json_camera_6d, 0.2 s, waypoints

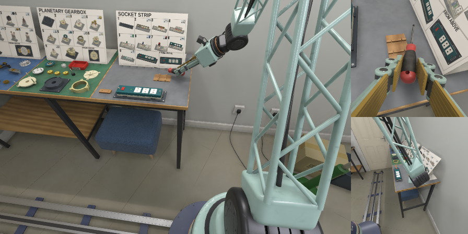R 27 -266 907, -66 20 72, 45 -67 59, 32. Base. Camera 591, 0 -64 -77
{"arm": {"position": [0.027, -0.266, 0.907], "rotation": [-0.604, -0.715, -0.353, 0.445, -0.670, 0.594], "gripper": 0.032}, "base": [0.000, 0.000, 0.000]}

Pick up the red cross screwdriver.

{"arm": {"position": [0.009, -0.253, 0.875], "rotation": [-0.584, -0.776, -0.240, 0.575, -0.604, 0.553], "gripper": 0.000}, "base": [0.000, 0.000, 0.000]}
